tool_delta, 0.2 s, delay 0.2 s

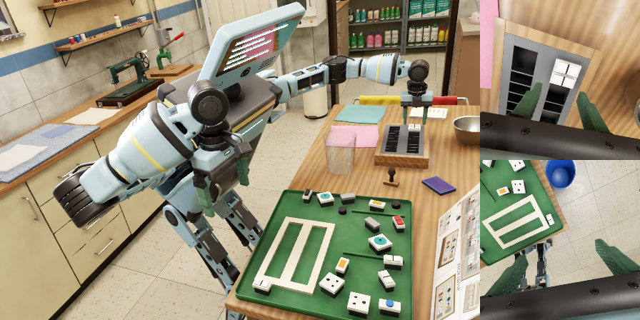R -95 420 625, 0 100 0, -59 0 -80, 110. L 604 666 1336, 0 100 0, 94 1 -35, 58. Base. Camera 757, -8 48 88, 99 16 0

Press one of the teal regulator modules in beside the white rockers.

R500500500 L408473484499500459500 B500500500
